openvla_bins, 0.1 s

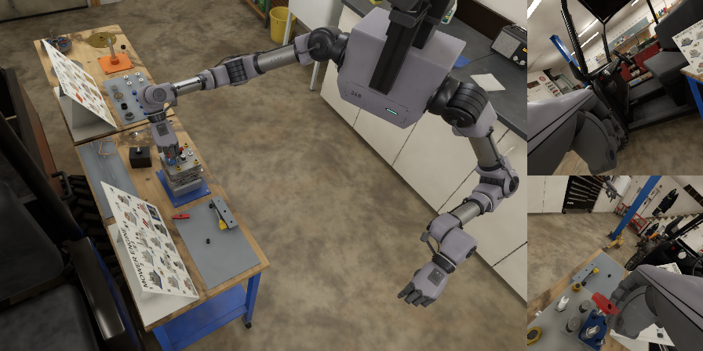R -339 -84 1350, -9 62 78, 53 70 -49, 11, tips 15 33 123, 21 58 125, 5 59 125, -12 43 56, -28 40 50. L 410 356 1069, -38 70 60, 58 -32 75, 0, tips 21 -44 80, 20 -47 125, 5 -44 74, -11 -40 66, -27 -37 60. Base. Camera 1256, 9 -61 -78

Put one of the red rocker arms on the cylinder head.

128 128 128 124 124 130 0 128 128 128 128 128 128 128 128 128 128 128 128 128 128 128 128 128 128 128 128 128 0 128 128 128 128 128 128 128 128 128 128 128 128 128 128 128 128 128 128
